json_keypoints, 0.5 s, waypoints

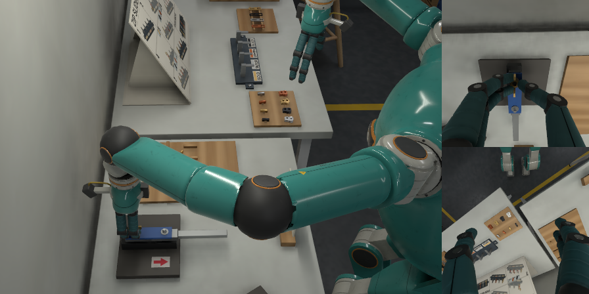R 368 -54 242, 0 0 -100, 0 100 0, 126, tips 0 -75 146, 12 74 147, -12 74 147. L 537 459 71, 0 0 -100, 45 -89 0, 4, tips 0 12 145, 12 -9 146, -12 -9 146. Camera 79 996 971, 32 -65 -69, -88 -47 3
{"right": {"points": [368.3, -53.7, 361.6, 368.2, -126.6, 241.5, 368.5, 19.5, 241.6], "thumb": [0.0, -74.9, 145.6], "index": [11.5, 73.6, 146.7], "middle": [-11.5, 73.6, 146.7]}, "left": {"points": [537.6, 459.5, 191.0, 542.9, 448.4, 71.1, 532.0, 469.7, 71.0], "thumb": [0.0, 12.4, 144.6], "index": [11.5, -8.7, 146.4], "middle": [-11.5, -8.6, 146.0]}}

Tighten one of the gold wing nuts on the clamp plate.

{"right": {"points": [368.2, -53.7, 361.6, 368.2, -126.6, 241.5, 368.4, 19.5, 241.7]}, "left": {"points": [537.3, 460.6, 192.1, 540.0, 450.7, 72.1, 534.9, 470.1, 72.1], "thumb": [0.0, -8.8, 133.6], "index": [11.5, 9.2, 137.5], "middle": [-11.5, 7.0, 138.2]}}
